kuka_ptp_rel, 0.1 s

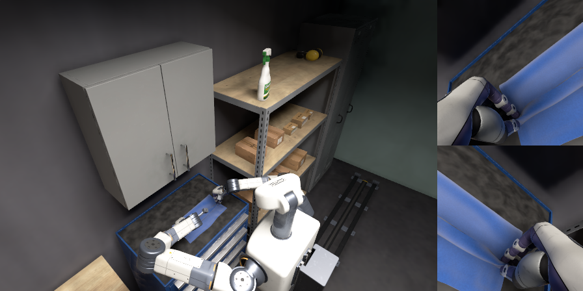R joints 52 49 -61 113 37 -77 58, 560 -204 42, 0 0 -100, 100 0 0, 0, tips 15 37 125, 21 53 126, 5 52 126, -13 47 122, -28 49 109. L joints 100 28 -120 109 48 -62 99, 556 80 42, 0 0 -100, -100 0 0, 0, tips 14 -37 125, 21 -53 126, 3 -51 126, -12 -47 122, -28 -49 109. Torso joints 800. Base. Camera -165 576 1252, 55 -60 -59, -75 -66 -2

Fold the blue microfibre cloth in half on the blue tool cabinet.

R: PTP_REL {A1 -0.71, A2 0.20, A3 -0.26, A4 0.32, A5 -0.66, A6 0.38, A7 0.46}
R: GRIP(0.0)
L: PTP_REL {A1 -0.57, A2 0.05, A3 -0.14, A4 0.18, A5 -0.73, A6 -0.11, A7 0.45}
